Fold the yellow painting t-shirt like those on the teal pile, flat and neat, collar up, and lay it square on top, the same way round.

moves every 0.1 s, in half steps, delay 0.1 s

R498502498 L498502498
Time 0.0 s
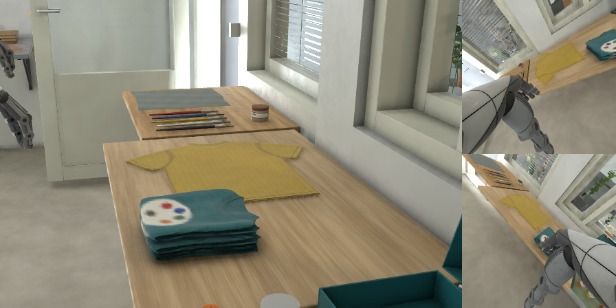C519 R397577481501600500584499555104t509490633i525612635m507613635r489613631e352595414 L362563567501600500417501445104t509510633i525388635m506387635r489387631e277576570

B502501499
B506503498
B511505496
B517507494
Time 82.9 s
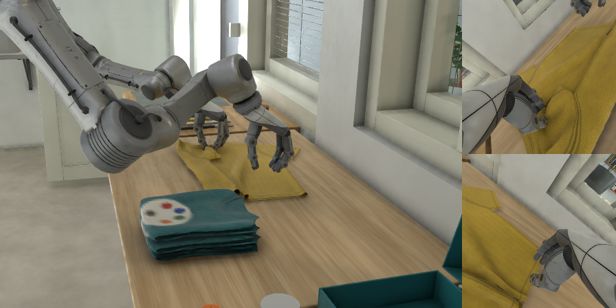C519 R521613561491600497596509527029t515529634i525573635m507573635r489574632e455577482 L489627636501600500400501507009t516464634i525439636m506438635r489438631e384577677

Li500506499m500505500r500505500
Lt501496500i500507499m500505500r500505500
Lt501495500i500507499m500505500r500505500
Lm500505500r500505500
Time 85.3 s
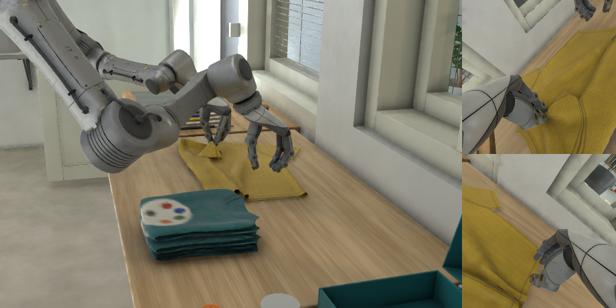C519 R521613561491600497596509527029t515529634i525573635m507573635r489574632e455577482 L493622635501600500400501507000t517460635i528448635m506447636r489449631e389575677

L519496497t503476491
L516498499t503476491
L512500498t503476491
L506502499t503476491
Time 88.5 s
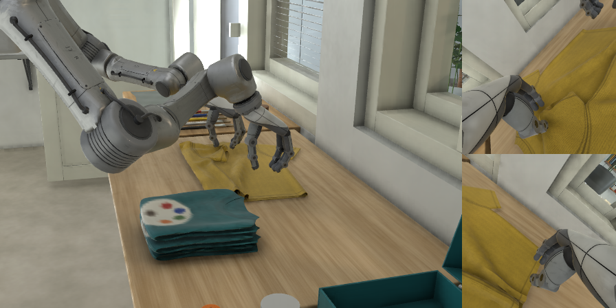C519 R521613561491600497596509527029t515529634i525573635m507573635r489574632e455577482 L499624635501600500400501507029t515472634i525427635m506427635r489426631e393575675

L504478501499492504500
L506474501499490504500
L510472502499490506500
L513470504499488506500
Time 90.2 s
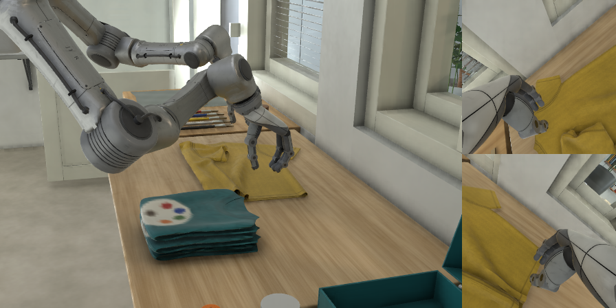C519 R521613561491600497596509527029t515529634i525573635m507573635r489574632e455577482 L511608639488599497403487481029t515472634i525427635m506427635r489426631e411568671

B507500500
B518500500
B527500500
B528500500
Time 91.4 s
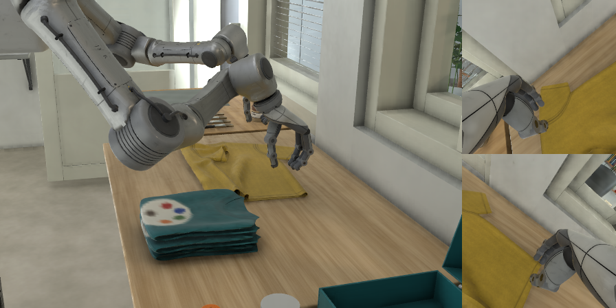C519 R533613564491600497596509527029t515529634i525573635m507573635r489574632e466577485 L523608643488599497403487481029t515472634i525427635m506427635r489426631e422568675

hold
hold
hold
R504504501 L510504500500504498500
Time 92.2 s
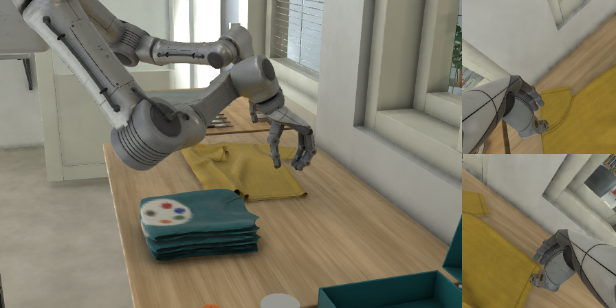C519 R535614564493600497596508526029t515529634i525573635m507573635r489574632e467577486 L529609643490599498401490489029t515472634i525427635m506427635r489426631e426567674

R514508502501504494500 L542510503499516494500
R512510502503502494500 L544516503499518492500
R512514500503502494500 L542516503499518492500
R512518500501504494500 L538522502501518492500
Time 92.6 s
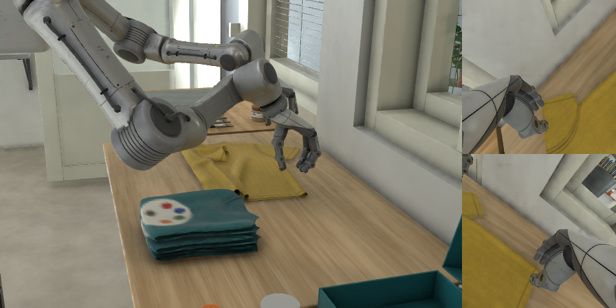C519 R538615565496600499597504524029t515529634i525573635m507573635r489574632e467578487 L537612644493600498400493500029t515472634i525427635m506427635r489426631e430565672

R510520500501504494500 L536526502499518492500
R506522501501504494500 L530530503499518492500
R504522501 L524528502499518492500
R502522500501502496500 L516528499499516492500
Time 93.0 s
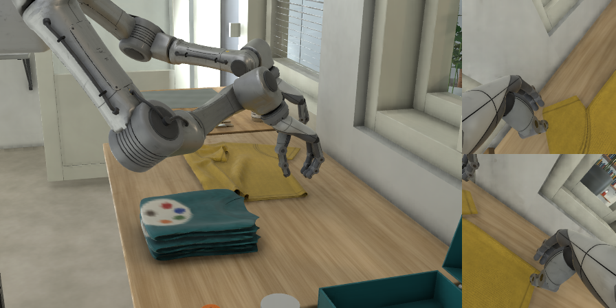C519 R540620565500600499598500522029t515529634i525573635m507573635r489574632e465579488 L545618644499600499401499515029t515472634i525427635m506427635r489426631e436562668

R502518500503502494500 L512526498499514494500
R502516500 L508522499501510494500
R502514500500502498500 L504516501501508496500
L502512500
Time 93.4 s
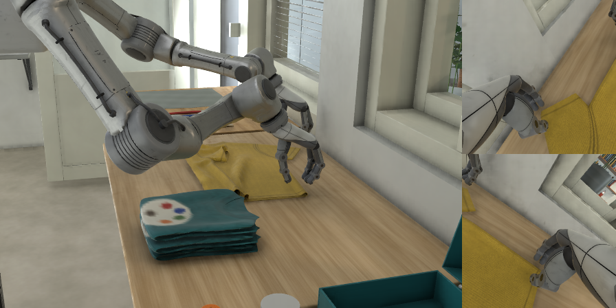C519 R541623565502600500598498521029t515529634i525573635m507573635r489574632e464580488 L547622644502600499403502523029t515472634i525427635m506427635r489426631e437562667

R498504500
hold
L498500500
R500502500
R500504500 L500504500
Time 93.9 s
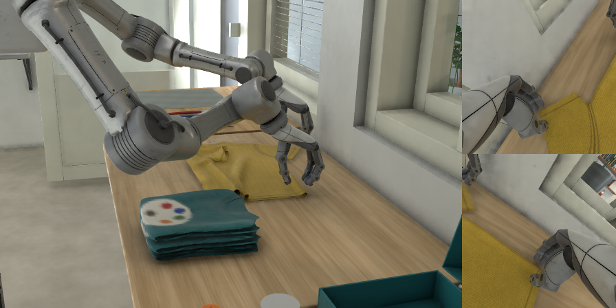C519 R541624565502600500598498520029t515529634i525573635m507573635r489574632e463581489 L548623644502600499403502524029t515472634i525427635m506427635r489426631e437562667

R500508500 L500508500
R500510500 L498510500
R498512500 L498512500
R498514500 L500514500
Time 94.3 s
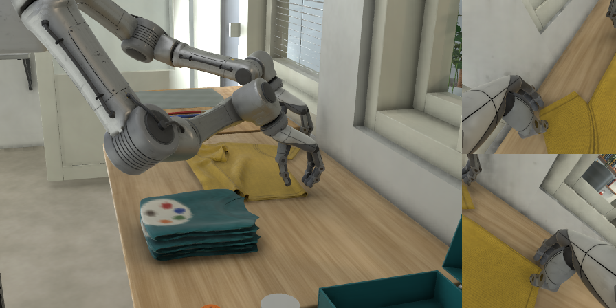C519 R541625565502600500598498520029t515529634i525573635m507573635r489574632e463581489 L547624644502600499403502524029t515472634i525427635m506427635r489426631e437563666

R500516500 L500516502
R502516498 L500516502
R500516498 L498514502
R498512500 L498510500
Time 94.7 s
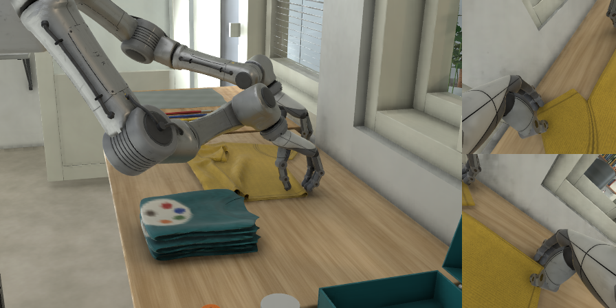C519 R541628565502600500598498520029t515529634i525573635m507573635r489574632e462582489 L547627644502600499403502524029t515472634i525427635m506427635r489426631e437563665

R498508500 L500508500
L500506500
hold
Rt500499500
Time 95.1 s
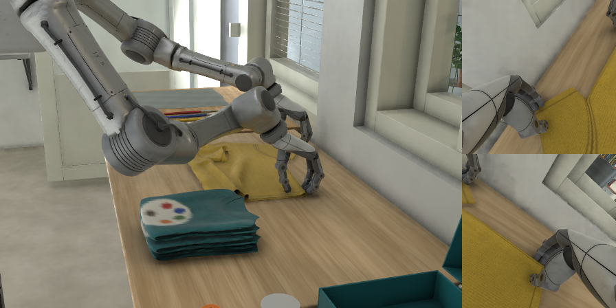C519 R541629565502600500598498520028t515529634i525573635m507573635r489574632e462582490 L547628644502600499403503524029t515472634i525427635m506427635r489426631e437564664

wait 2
R498504500500500498500t500501500i500499500m500498500r500497500 L498504502t500498500i500502500m500502500r500502500
R496506499t501503500i500496500m500496500r500495500 Lt501495500i500505500m500505500r500505500
R494506499r500495500 L496506501
R494506499t500503500i500496500m500496500r500494500 L496506501t501496500i500505500m500505500r500505500
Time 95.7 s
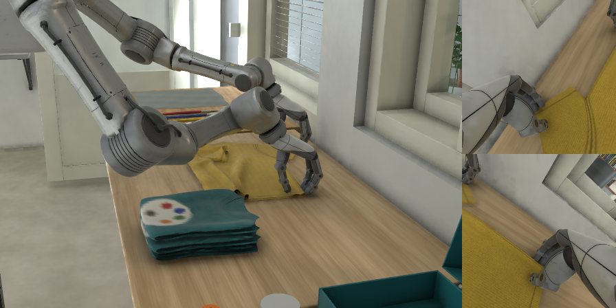C519 R540629565503600500598497520024t515530634i525571635m507571635r489571632e461582489 L547628644502600499403503524024t515470634i525430635m506430635r489430631e437564664

R496506499t500502500i500496500m500496500r500494500 L496506501t501496500i500505500m500505500r500505500
R496506499t500502500i500496500m500496500r500494500 L496506501i500505500m500505500r500505500
R494506499i500496500m500496500r500494500 L494506501t501496500i500505500m500505500r500505500
Rt500502501i500496500m500496500r500494500 L494506501t501496500i500505500m500505500r500505500
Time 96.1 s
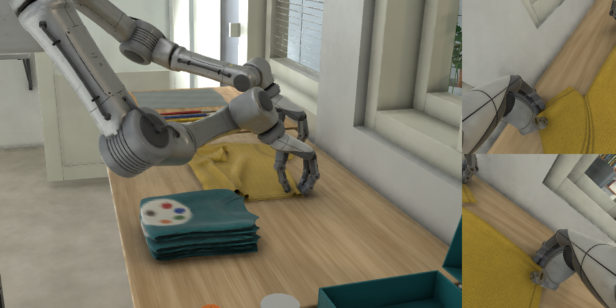C519 R539629565503600500598497520015t516534633i525566635m507566635r489563632e461583489 L546628644502600499403503524013t516465634i525436636m506436635r489436631e436564665

R496506499i500496500m500496500r500494500 L494506501t501496500i500506500m500505500r500505500
R496506499t500502501i500495500m500496500r500494500 L494506501t501496500i500506500m500505500r500505500
R494506499t501503500i500495500m500496500r500494500 L495506503t501496501i500506500m500505500r500505500
R494506499t501504500i500495500m500495500r500494500 L495506503t501496500i500507499m500505500r500505500
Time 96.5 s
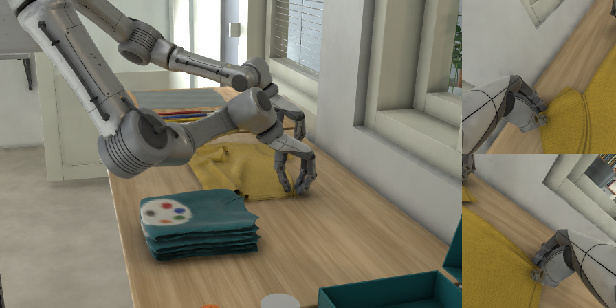C519 R539629564503600500598497520007t516538634i525561636m507561635r489555632e460583488 L545628645503600499403503524003t517461634i525441636m506442636r489442631e435565666

R494506499t501504500i500495500m500495500 L494506501t501495500i499508499m500506500r500505500
R494506501i500494500m500495500 L494506501t501494499m500506499r500505500
Rt501504500i500494499m500494499
Rt501504500i499493498m500494499 Lm500503498
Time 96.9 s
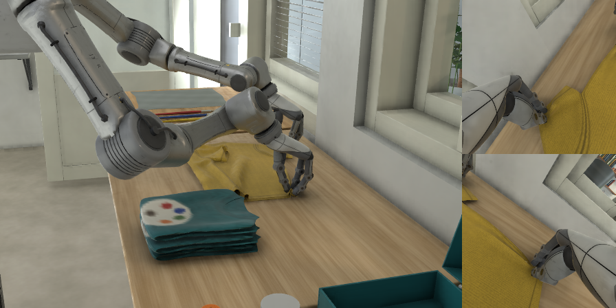C519 R538629564503600500598497520000t517540634i526556636m507557636r489551632e460583488 L544628645503600499403503524000t517461635i525446636m507445636r489448631e434565667

Rt501505500i499496499m500493499 Lt501489497i499506498m499504498
Rt501505498i498495498m499497498 Lt502485495i498507497m499505497
Rt501510497i498492497m499495497 Lt502486495
R498508500t502513496i498490497m499494497 Lt502486495
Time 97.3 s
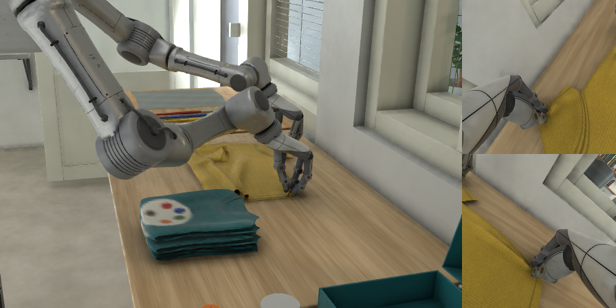C519 R538629564503600500598497520000t517540635i525556636m507557637r489551632e460583488 L544628645502600499403503524000t517460635i525446636m506445636r489449631e434565667

Rt501513496 Lt502486496i498508497
Rt501513496m500493497 Lt502486496
Rt502514496i497492497 Lt502486496
Rt502518494i496490496m499492496 Lt502482494i497511496m500507497
R500504500t503523491i496487494m499491495 L500502500500500498500t503477491i496513494m500508496
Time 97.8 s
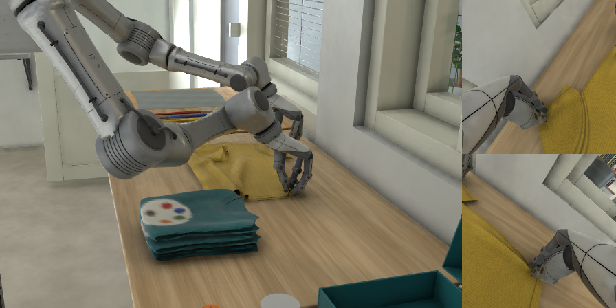C519 R538629564503600500598497520000t517540635i526554636m507556637r489551632e460583488 L544628645502600499403503524000t517459635i526446636m506445636r489449631e434565667

R500502500t503524491 L500500500t503477491
R502500500500500498500t503524491 L500498500498498498500t503476491
R504496501t503524491e519486495 L498494500t503477491
R508494501t503524491 L498490500501498496500t503477491
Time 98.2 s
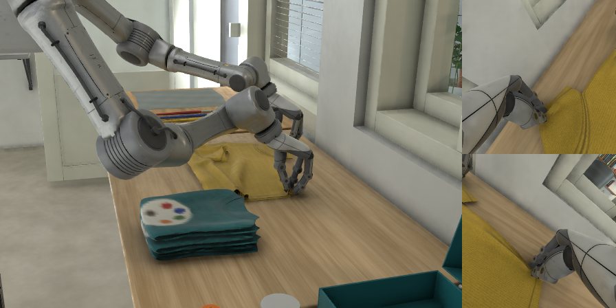C519 R538628565504600500598496520000t517541635i528552635m507555636r489551632e460583488 L544627645504600498403504523000t517459635i524445636m507445636r489449631e433566667

R510494502t503523491 L498490500501498496500t503477491
R512496502t502520492i496493497 L498494500498498498500t503477491
R515498505t502520492 L500494500498498498500t503477491
R515500505t502520492 L500496498499498496500t503477491
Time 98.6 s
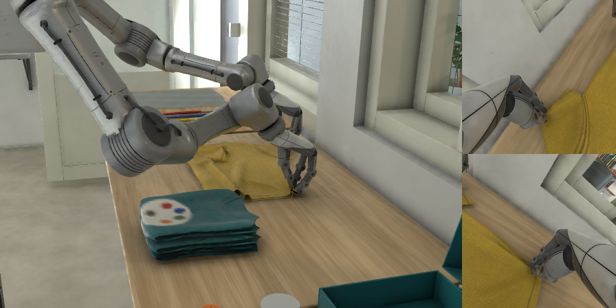C519 R541627565504600500598496520000t517544634i526551635m507556636r489551632e462581489 L544625645506600498403506522000t517459635i524445636m507445636r489449631e431566668

R515500505t502520492i496490496 L498498498t503477491
R514500502t502520492 L498498500t503477491
R508500501500502498500t502520492 Lt503477491
R504502501t502520492 Lt503477491
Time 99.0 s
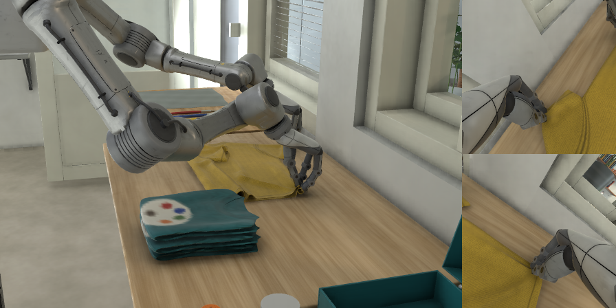C519 R544626566504600500598496520000t517544634i525551635m507556636r489551632e464581490 L544624645507600498403508521000t517459635i524445636m507445636r489449631e431567669

Rt502520492 Lt503477491
Rt502520492 L498502498500498498500t503477491
Rt502520492 Lt503477491
Rt502520492 L500502500500500500500t503477491
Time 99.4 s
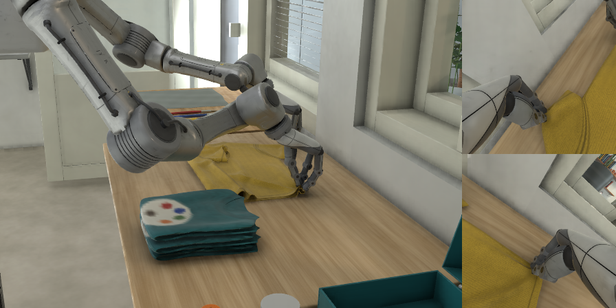C519 R544627566504600500598496519000t518544634i525552635m507556636r489551632e464581491 L544624645508600498403508521000t517459635i524445636m507445636r489449631e430567669

Rt502519492 Lt503477491
Rt502519492 L500502500t503477491
Rt502519492 Lt503477491
Rt502519492 Lt503477491
Rt502519492 Lt503477491
Rt502519492 Lt503477491
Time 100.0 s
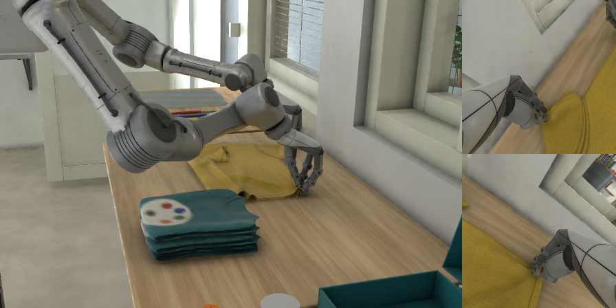C519 R544627566504600500598496519000t518545634i525552635m507556636r489551632e464581491 L544624645508600498403508521000t517459635i524445636m507445636r489449631e430567668

Rt502519492 Lt503477491
Rt502519492i496488495 Lt503477491
Rt502518493 Lt503477491
Rt502518493 Lt503477491
